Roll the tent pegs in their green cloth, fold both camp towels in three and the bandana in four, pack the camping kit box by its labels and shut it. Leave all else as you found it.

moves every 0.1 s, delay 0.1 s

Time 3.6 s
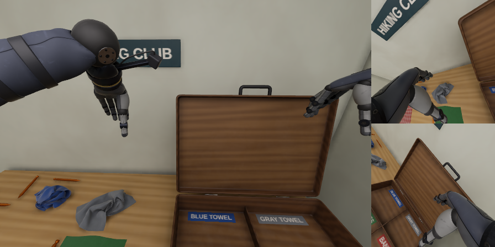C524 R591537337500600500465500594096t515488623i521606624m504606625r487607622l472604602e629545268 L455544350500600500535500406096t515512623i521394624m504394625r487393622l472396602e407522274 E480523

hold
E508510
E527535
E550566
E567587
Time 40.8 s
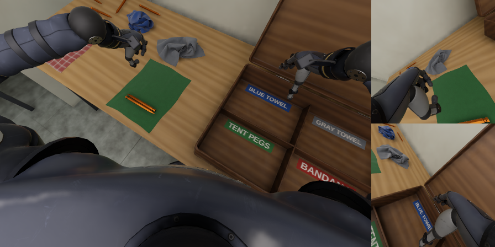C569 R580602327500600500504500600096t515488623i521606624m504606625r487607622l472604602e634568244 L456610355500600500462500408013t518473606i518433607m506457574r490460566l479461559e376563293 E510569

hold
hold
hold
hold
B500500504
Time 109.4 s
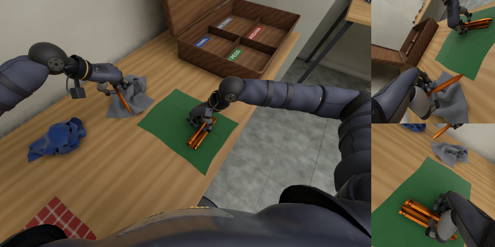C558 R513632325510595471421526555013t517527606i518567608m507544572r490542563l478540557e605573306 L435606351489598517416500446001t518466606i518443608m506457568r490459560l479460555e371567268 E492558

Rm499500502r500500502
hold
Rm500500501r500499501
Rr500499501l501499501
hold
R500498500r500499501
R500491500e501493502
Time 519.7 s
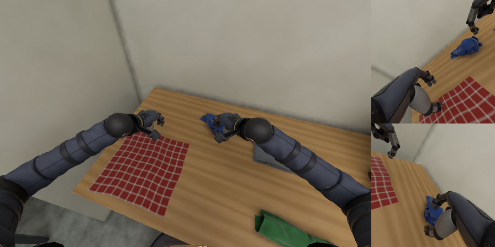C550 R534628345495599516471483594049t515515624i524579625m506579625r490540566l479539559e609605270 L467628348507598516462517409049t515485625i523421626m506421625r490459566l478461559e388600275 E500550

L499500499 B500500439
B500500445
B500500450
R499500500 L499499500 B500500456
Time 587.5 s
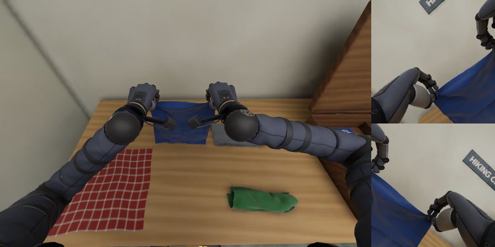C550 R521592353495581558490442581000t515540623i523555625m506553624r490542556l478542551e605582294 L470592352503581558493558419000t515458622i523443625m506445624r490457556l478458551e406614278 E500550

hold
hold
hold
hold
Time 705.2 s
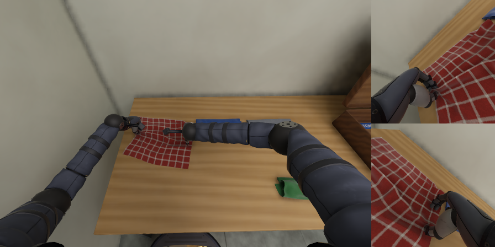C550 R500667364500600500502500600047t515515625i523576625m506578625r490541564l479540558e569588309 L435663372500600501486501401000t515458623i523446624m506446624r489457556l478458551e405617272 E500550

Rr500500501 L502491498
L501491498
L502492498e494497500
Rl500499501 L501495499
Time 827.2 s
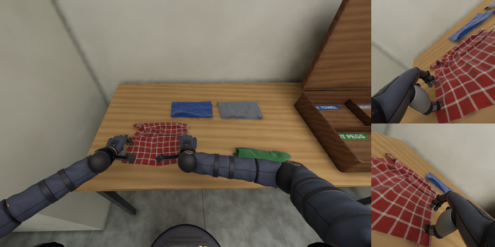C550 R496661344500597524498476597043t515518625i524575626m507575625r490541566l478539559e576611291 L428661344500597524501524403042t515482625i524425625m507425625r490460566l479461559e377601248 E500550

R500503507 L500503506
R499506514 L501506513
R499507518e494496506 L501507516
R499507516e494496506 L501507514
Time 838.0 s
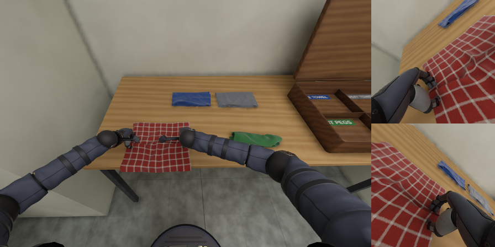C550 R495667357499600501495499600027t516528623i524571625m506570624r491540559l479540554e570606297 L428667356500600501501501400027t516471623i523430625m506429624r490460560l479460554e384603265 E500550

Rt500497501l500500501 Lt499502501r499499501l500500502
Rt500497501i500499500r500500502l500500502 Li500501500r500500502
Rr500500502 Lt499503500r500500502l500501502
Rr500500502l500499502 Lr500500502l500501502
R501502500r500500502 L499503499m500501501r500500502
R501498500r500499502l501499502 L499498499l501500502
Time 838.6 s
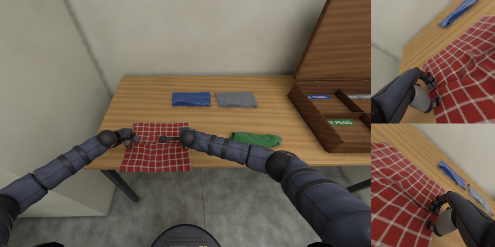C550 R495667357499600501495499600026t516528624i524570625m506569625r490541562l478539556e570606297 L428667356500600501501501400027t515472623i523431625m506430625r490459563l478461557e384603265 E500550

R501493500 L499493499t500502501r500500501
R500489500r500500501 L500489500r500500501
R500490500t500493500i500505500m500505500r500500502l500500502 L500490500t500507501i500495500m500495500r500500502l500500502
R500492500r500500502 L501491500
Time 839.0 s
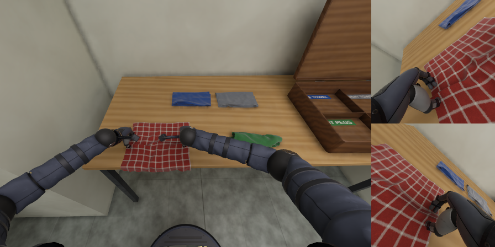C550 R496664357500600501495499600031t515524624i524571625m506570625r490540564l479539558e571605297 L428664355500600501501501400031t515476624i523430625m506430625r490459564l479461558e383602265 E500550

R500493500r500500502 L500493500t500505500
R500496500e501495504 L500496501r500501501
Re500496503
hold
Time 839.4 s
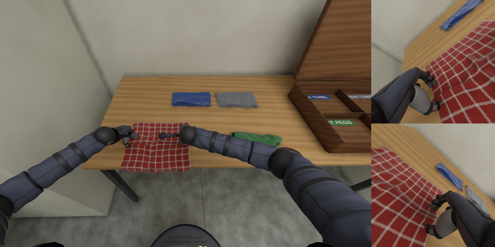C550 R496662357500600501495499600040t515519624i524574625m506574625r490540566l479539560e571604298 L428662356500600501501501400039t515480624i523426625m506426625r490460566l479461560e383601265 E500550

hold
hold
hold
R500499499 L500500499
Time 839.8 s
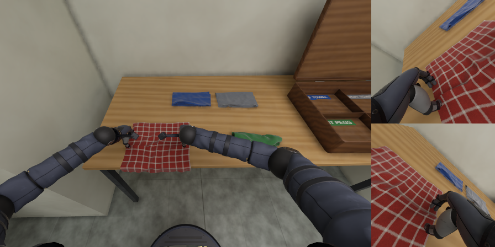C550 R496662357500600501495499600040t515519624i524574625m506574625r490540566l479539560e571604298 L428662356500600501501501400039t515480624i523426625m506426625r490460566l479461560e383601265 E500550

hold
R500499500 L500499499
hold
hold
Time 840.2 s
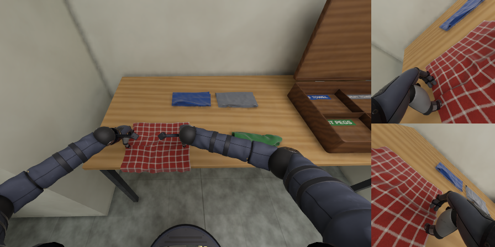C550 R496662356500600501495499600040t515519624i524574625m506574625r490540566l479539560e571604298 L428662355500600501501501400039t515480624i523426625m506426625r490460566l479461560e382601265 E500550

Rt500499500i500501500m500501500 Lm500499500
Rt500490500i500509500m500510500 Lt500509500i500491500m500491500
Rt500482500i500518500m500518500 Lt500517500i500483500m500483500
Ri500515500 Lt500516500i500484500m500484500
hold
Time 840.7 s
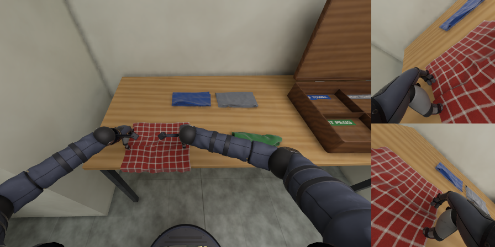C550 R496662356500600501495499600071t515504624i524590625m507590625r490540566l479539560e571604298 L428662355500600501501501400069t515495625i523411625m506411626r490460566l479461560e382601265 E500550

hold
hold
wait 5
R500504499 L500504499
R500508498 L500508498
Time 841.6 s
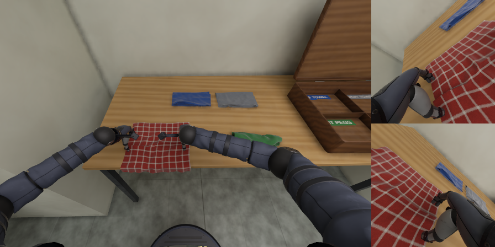C550 R496662356500600501495499600076t515501624i524592625m507592625r490540566l479539560e571604298 L428662355500600501501501400076t515499624i523408625m506408625r490460566l479461560e382601264 E500550

R500509497 L501510498
R500509498 L501509498
R500510499 L500510498
R500510499 L500510499
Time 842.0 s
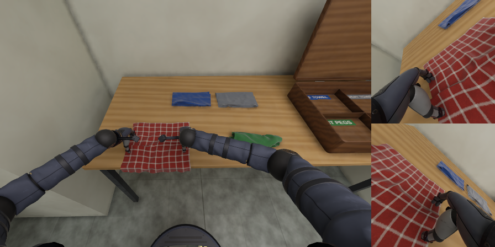C550 R496666356500600501495499600076t515501624i524592625m507592625r490540566l479539560e571606297 L428666354500600501501501400076t515499624i523408625m506407625r490460566l479461560e383603264 E500550

R500507499 L500506500
R500503500
hold
hold
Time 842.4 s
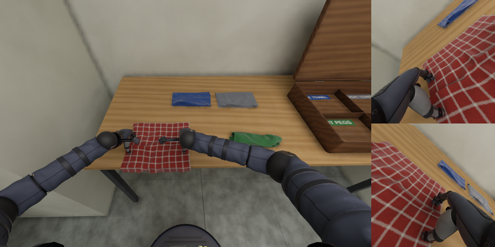C550 R495668356500600501495499600076t515501624i524592625m506592625r490540566l479539560e570606297 L428668355500600501501501400076t515499624i523408625m506408625r490460566l479461560e384604264 E500550

Rt500507500i500494500m500495500 Lt500495500i500505500m500505500
hold
Ri500495500m500495500 Li500505500m500505500
Rm500498500 Lt501498500i501500500m500500501
Rt500510500i500496500m500496500r500500498l500500499 Lt501494500i500503500m500503500r500500499l500500499
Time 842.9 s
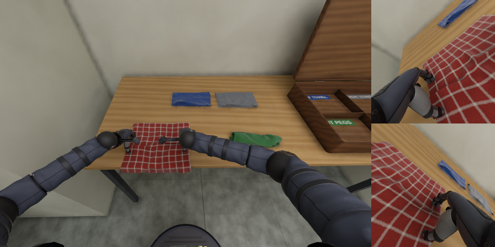C550 R495668356499600501495499600068t515505624i524586625m506588625r490540566l479539560e570606297 L428668355500600501501501400069t514496624i523413625m506412625r490460566l479461560e384604264 E500550

Rt501515500i500493500m500494500r500500497l501500497 Lt501488500i500505500m500505500r500500497l500500497
Rt501516500i500493500m500493500r500500497 Lt501485500i499507500m500507499l501500497
Rt501513500i500494500m500494500r500500497l501501497 Lt501485500i500507500m500508500r500500497
Rt501508500i500495500m500495500r500500497 L499504501t501491500i500505500r500500497l501499498
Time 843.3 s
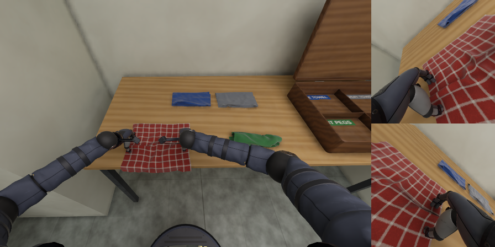C550 R495667356499600500495500600049t515516624i524579625m506582625r490540563l479539557e570606297 L428668355500600501501501400054t515487624i523419625m506417625r490460563l479461557e384604264 E500550

Rt500504500m500496500r500500497l500500498 Li500504500m500504500r500500497l500500498
Rt500487500i500509500m500506500r500500502l500499504 Li500503500m500503500r500500497l500500498
Rt500499500i500499500m500497500r500500505 Lt501495500i500504500m500504500r500499498l500499498
Rt500503500i500496500m500498500 Lt501489498i500506499m500505499
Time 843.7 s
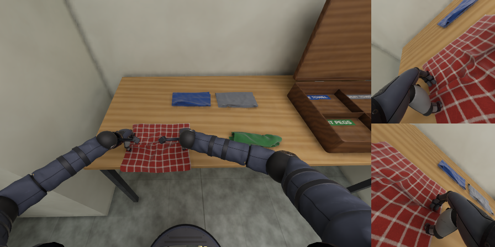C550 R495667356499600501495499600050t515516624i524580625m506581625r490540562l479539557e570606297 L428668355500600501501501400045t515483624i523424625m506423625r490460560l479460554e384603264 E500550

Rt500511499i500491499m500494499r500501500l500501499 Lt501487498i500507499m500506499r500499498l500499498
Rt501515498i499493499m500495499r500500497l501500497 Lt501488498i500506499m500506499
Rt501513498i499495499m500495499l501500497 Li500505500r499499498l500499498
Rt501509499i500496500m500496500r500500497l501500497 Lt500499500m500502500
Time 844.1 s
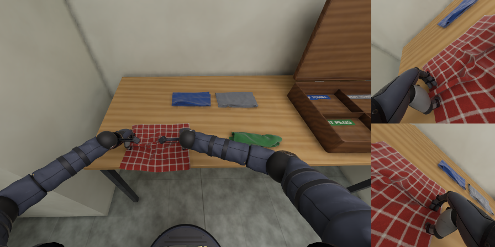C550 R495668356499600500495500600031t515527623i523571624m506574624r490540563l479539557e570606297 L428668355500600501501501400025t516471622i523431624m506430624r490459558l479459552e384604264 E500550

Rt500503500r500500497 Lt499502501m500501501r500498499
Rt500499501l500500498 Lt499503501r500499501l500501501
Rt499497501m500499501r499501498l500501498 Lt499503501r500500502l501501502
Rl500501499 Lr500501503l501501503
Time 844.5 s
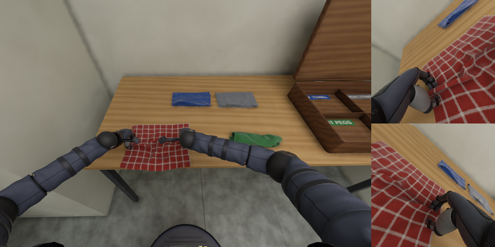C550 R495668356499600501495499600023t516531623i523568625m506571624r491540560l479539554e570606297 L428668355500600502501502400024t515471623i523433625m506431625r490458557l478459552e384604264 E500550

Rt499497501r500501500l500501500 Lt500503501r500501503l501501503
Rt499496501r500500501l500500501 Lr500501503l500501503
Rt500499500i500498500m500498500r500500502l500500502 Lt500500501i500501500m500501500
Rt500504499i500496500m500496499r500500501l500500501 Lt500496500i500504500m500504500
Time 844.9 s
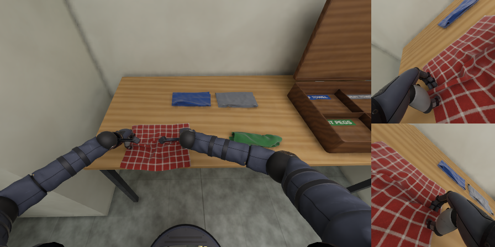C550 R495668356499600501495499600023t516531623i523568625m506570625r490541560l479540554e570606297 L428668355500600501501501400023t515471623i523433625m506432625r490459561l479460556e384604264 E500550

Rt500507498i499495499m500495499r500501498l500501499 Lt501492498i500506499m500506499r500499498l500499498
Rt500507498i499495499l501501498 Lt501492498i500506499m500506499l501499498
Rt500505499i500496499m500497499r500501497l501501498 Lt500493498i499505499m500505499r500500497l501499498
Rt500503500i500497500l500501498 Lt500495499r500499497l500499498
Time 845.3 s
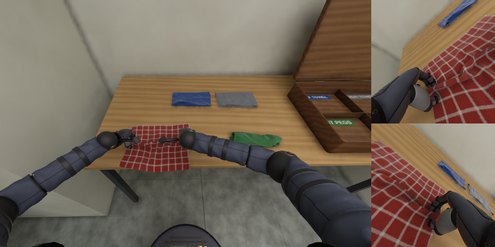C550 R495668356499600501495499600012t516537621i523563624m506565624r490542559l479541553e570606297 L428668355500600501501501400010t516464622i523439624m506438624r490458560l479459554e384604264 E500550

Rt500502500m500498500r499501498 Li500503500
Rt500502500i500498500m500498500l500500498 Lt500497500i500503500m500502500r500499498l500500498
Rt500502500i500498500m500498500l500500499 Lt500497500m500502500r499499498l500500498
Rt500503500i500498500m500498500 Li500503500m500503500
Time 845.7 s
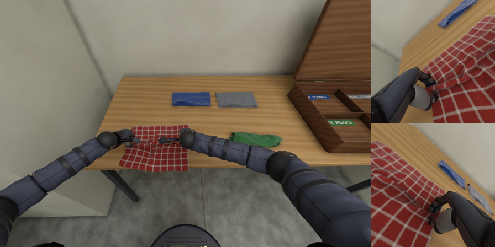C550 R495668356499600501495499600007t516540621i523560624m506563623r490543556l478542551e570606297 L428668355500600501501501400004t516460621i523442624m506441623r490457557l478459552e384604264 E500550

R500499500i500498500m500498500 L500500499t500496499
R500495500t500503499i500498500m500498500 L500496500i500504500m500503500
R500491501i500497500m500497500 L500492501t500495499m500503499
R500489502t500502500 L501489501i499504499
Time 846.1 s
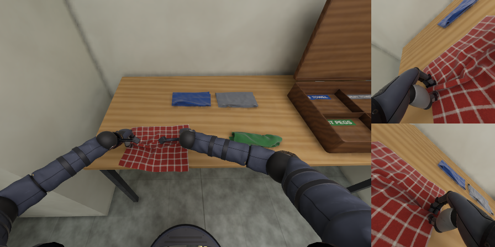C550 R495666356500600501495499600001t516543621i523558624m506560623r489543556l478542551e571606297 L428667354500600501501501400001t516459622i523444624m506443624r489457556l478459551e384603264 E500550

R499490501t500502500 L501489501t501495499i499504499m500503499
R499490501t500504499i500497499m500498499 L501490501t501494498
R499490501 L501490501i499505498
R500490501m500497499 L501490501m499503499
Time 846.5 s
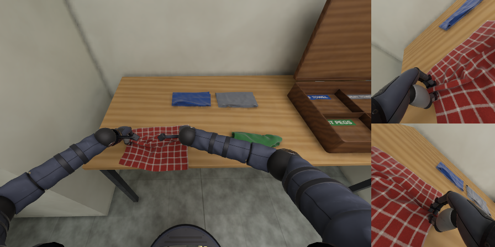C550 R495662356500600501495499600000t516543622i523557624m506559623r489543556l478542551e571604298 L429662355500600501501501400000t515459622i523444625m506444624r489457556l478459551e383602264 E500550

R500493500 L500493500
R500497500 L500497500
Rt500504499
Ri499496499
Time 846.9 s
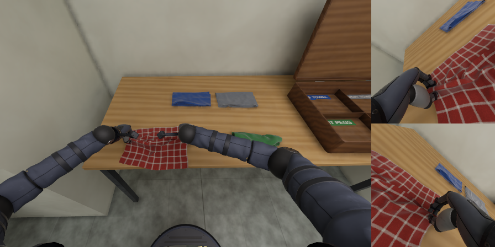C550 R495660356500600501495499600000t516542622i524557624m506558623r489543556l478542551e571604298 L429660355500600501501501400000t515459622i523444624m506444624r489457556l478459551e382601265 E500550

hold
R500494500t500505498 L500494500
R501486501501500500500e504493505 L501486501501500500500
R502480501502499500500 L501480501502500500500
R502479501502499499500 L500479501502500500500
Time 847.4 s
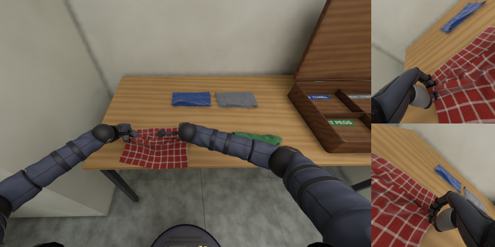C550 R495655357500600502494498600000t516542622i523557624m506558624r489543556l478542551e573601300 L429656355500600502501502400000t515459622i523444624m506444624r489457556l478459551e381600265 E500550

R502479501502499500500 L500479501502500500500
R502479501502499500500 L501479501502500500500
R503479501502500500500 L502479501502500500500
R504479502502500500500 L503479502502500500500e496492503
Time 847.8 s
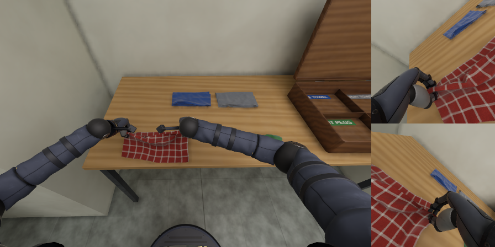C550 R496646357500600505493495600000t516542622i523557624m506558624r489543556l478542551e575599301 L429646356500600505501505400000t515459622i523444624m506444624r489457556l478459551e379597265 E500550

R505479502502499500500 L503479502503500500500
R505479502503499500500 L504479502503500500500
R504479502503499500500e507490504 L504478502503500500500
R505479502503500500500e506489505 L503478502502500500500
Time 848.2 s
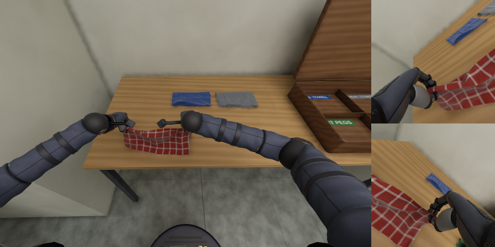C550 R498637358500600509492491599000t516542622i523557624m506558624r489543556l478542551e578595303 L431637357500600510501510400000t515459622i523444624m506444624r489457556l478459551e378594266 E500550

R505479502503500500500 L504479501502500500500
R504479501503499500500 L504479501503500500500
R504485501 L503484501
R502493501
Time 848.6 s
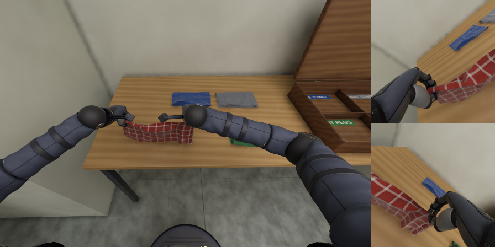C550 R500628359500599514491486599000t516542622i523557624m506558624r489543556l478542551e580592304 L432628358500599514501514401000t515459622i523444624m506444624r489457556l478459551e378593268 E500550

R500498500
hold
hold
hold
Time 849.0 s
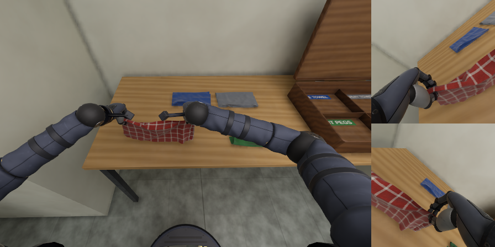C550 R500627359500599513491487599000t516542622i523557624m506558624r489543556l478542551e580592304 L432627358500599513501513401000t515459622i523444624m506444624r489457556l478459551e378593268 E500550

hold
hold
hold
B503500500
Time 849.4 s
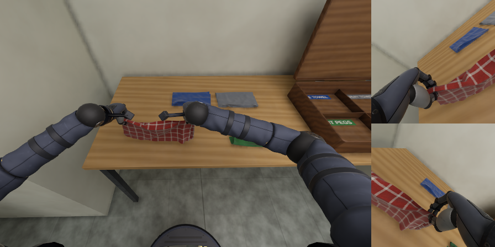C550 R500627359500599513491487599000t516542622i523557624m506558624r489543556l478542551e580592304 L432627358500599513501513401000t515459622i523444624m506444624r489457556l478459551e378593268 E500550

R500500500 B515500500
B531500500
L500502505500500500500 B542500500
L500504507 B544500500
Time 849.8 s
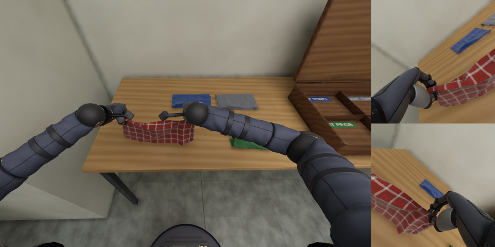C550 R500626360500599514491486599000t516542622i523557624m506558624r489543556l478542551e580592308 L432627359500599514501514401000t515459622i523444624m506444624r489457556l478459551e378593272 E500550

B538500500
B525500500
hold
hold
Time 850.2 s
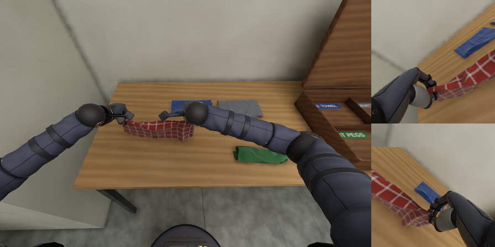C551 R500628358500599513491487599000t516542622i523556624m506558624r489543556l478542551e580591301 L432628357500599513501513401000t515459622i523444624m506444624r489457556l478459551e378593265 E500550

hold
hold
hold
hold
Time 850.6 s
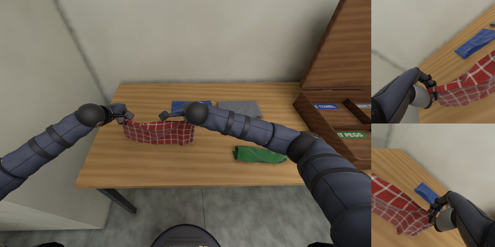C550 R500627360500599514491486599000t516542622i523556624m506558624r489543556l478542551e580592305 L432627358500599514501514401000t515459622i523444624m506444624r489457556l478459551e378593269 E500550

hold
hold
hold
hold
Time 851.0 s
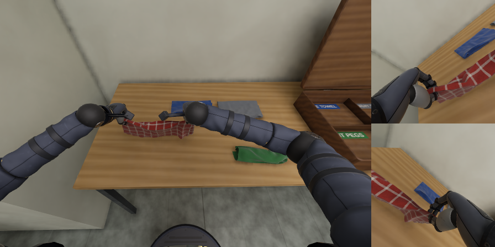C550 R500627360500599514491486599000t516542622i523556624m506558624r489543556l478542551e580592304 L432627358500599514501514401000t515459622i523444624m506444624r489457556l478459551e378593268 E500550

hold
hold
hold
hold
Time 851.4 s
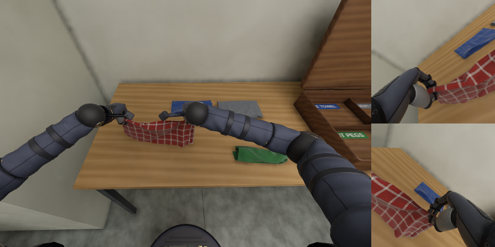C550 R500627359500599513491487599000t516542622i523556624m506558624r489543556l478542551e580592304 L432627358500599514501514401000t515459622i523444624m506444624r489457556l478459551e378593268 E500550

hold
hold
hold
hold
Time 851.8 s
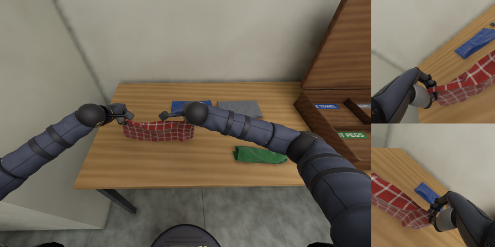C550 R500627359500599513491487599000t516542622i523556624m506558624r489543556l478542551e580592304 L432627358500599514501514401000t515459622i523444624m506444624r489457556l478459551e378593268 E500550

hold
hold
hold
hold
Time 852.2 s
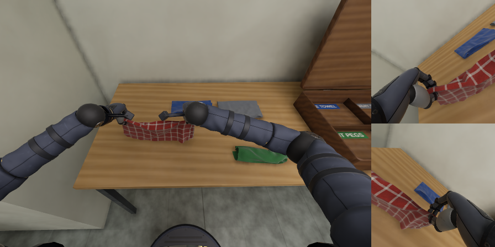C550 R500627359500599513491487599000t516542622i523556624m506558624r489543556l478542551e580592304 L432627358500599514501514401000t515459622i523444624m506444624r489457556l478459551e378593268 E500550

hold
hold
hold
hold
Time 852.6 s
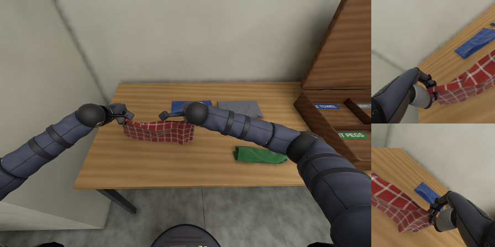C550 R500627359500599513491487599000t516542622i523556624m506558624r489543556l478542551e580592304 L432627358500599514501514401000t515459622i523444624m506444624r489457556l478459551e378593268 E500550

hold
hold
hold
hold
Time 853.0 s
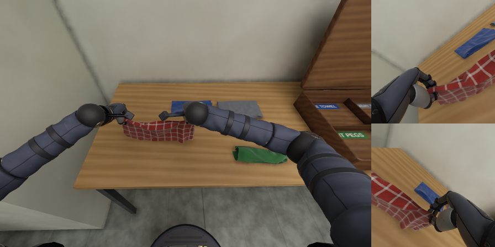C550 R500627359500599513491487599000t516542622i523556624m506558624r489543556l478542551e580592304 L432627358500599514501514401000t515459622i523444624m506444624r489457556l478459551e378593268 E500550

hold
hold
hold
hold
